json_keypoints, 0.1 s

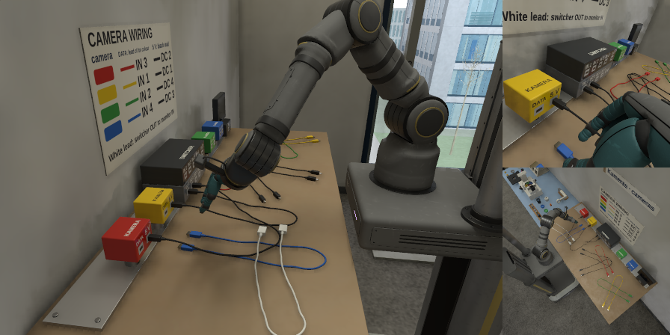R 503 172 126, 50 9 -86, 19 -98 0, 13, tips 12 22 104, 13 58 106, 5 36 62. Base. Camera 315 789 495, 13 -90 -41, -99 -14 1
{"arm": {"points": [443.8, 160.8, 230.0, 500.1, 188.2, 126.3, 506.4, 156.1, 126.4], "thumb": [12.4, 21.6, 104.4], "index": [12.8, 57.7, 105.5], "middle": [5.3, 36.2, 62.4]}, "base": [0.0, 0.0, 0.000]}

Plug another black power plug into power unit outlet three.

{"arm": {"points": [444.5, 160.1, 230.2, 500.8, 187.7, 126.5, 507.1, 155.5, 126.6], "thumb": [12.6, 21.5, 104.4], "index": [12.6, 57.6, 105.6], "middle": [5.1, 36.6, 61.9]}, "base": [0.5, -49.1, 0.002]}
